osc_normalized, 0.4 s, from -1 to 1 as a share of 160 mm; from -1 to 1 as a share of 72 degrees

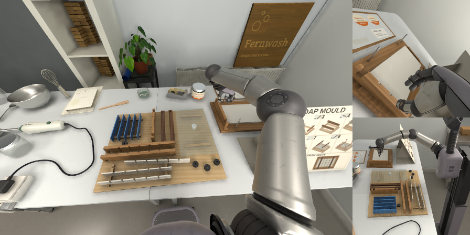R 597 -326 137, 1 -3 -100, -7 -100 3, 28, tips 13 19 105, 20 60 106, 5 60 105, -9 34 55. Base. Head -6 49. Camera 129 -18 565, 66 -6 -75, -10 -100 -1

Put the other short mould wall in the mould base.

[0.001, 0.018, 0.006, -0.003, 0.001, 0.000, 0.30, 0.000, 0.000, 0.000, 0.000, 0.000, 0.000, 0.000, 0.000, 0.000, 0.000, 0.000, 0.000, -0.014, 0.561, -0.004, 0.000, 0.000]
